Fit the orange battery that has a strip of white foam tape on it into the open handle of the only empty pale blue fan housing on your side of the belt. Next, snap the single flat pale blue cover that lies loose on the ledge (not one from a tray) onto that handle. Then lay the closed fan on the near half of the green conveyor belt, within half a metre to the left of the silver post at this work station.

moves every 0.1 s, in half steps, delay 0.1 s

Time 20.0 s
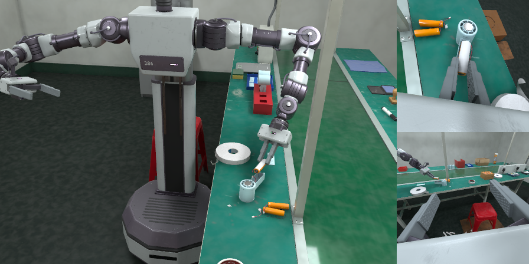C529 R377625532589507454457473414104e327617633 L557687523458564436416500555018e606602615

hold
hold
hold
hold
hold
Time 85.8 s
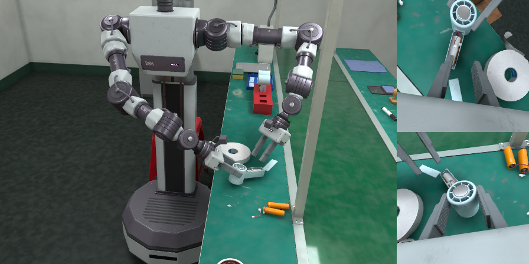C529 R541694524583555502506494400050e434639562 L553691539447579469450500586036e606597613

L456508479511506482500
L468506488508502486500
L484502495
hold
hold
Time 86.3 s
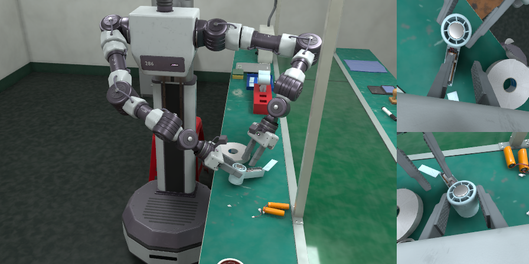C529 R541694524583555502506494400050e434639562 L545693534455586477453500589036e603604601

L492506498499500498500
L484514493
L483518494
L489516497
L494514501
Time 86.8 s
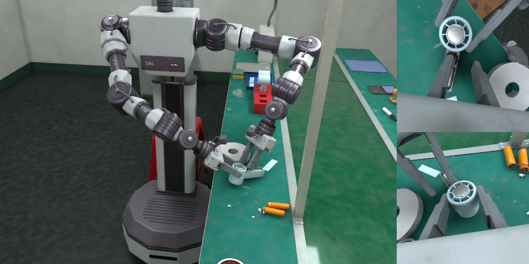C529 R541694524583555502506494400050e434639562 L543696533456587477453500589036e602606599

L496510500
L497506502
hold
hold
hold
L499500503
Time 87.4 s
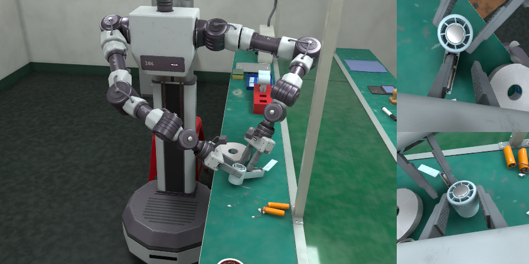C529 R541694524583555502506494400050e434639562 L543697533456586476453501588036e602607598

L502500503
hold
L505502504
L504502507
L504502507
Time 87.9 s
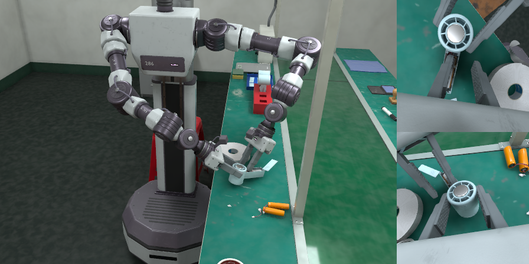C529 R541694524583556501506494400050e434639562 L543697533456586476454500589036e602607598

L504502507
L506502506
hold
L504502507
L504502507
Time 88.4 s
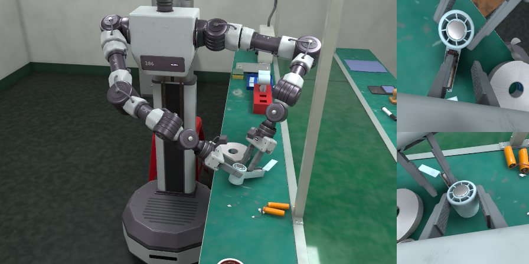C529 R541694524583556502506494400050e434639562 L544698534456586476454501589036e603606599

L507502508
L507502508
L507502508
hold
hold
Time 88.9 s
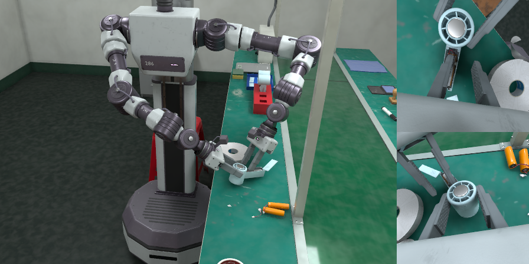C529 R542694524583556502506494400051e434639562 L545698534455586476454501589036e603606600

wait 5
L504502507
L507502508
hold
L509504509
L509504509
L510504510
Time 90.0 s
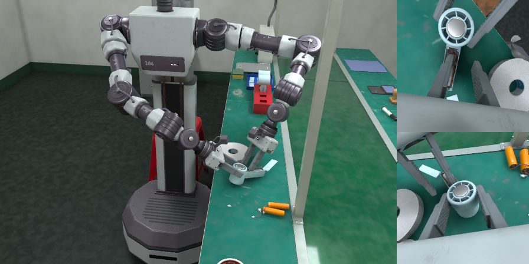C529 R542694525583555502506494400051e435639562 L545698534455586476454501589036e603606600

L510504510
R497498504500500500500 L498498501500500500500
L498500501502498499500
hold
hold
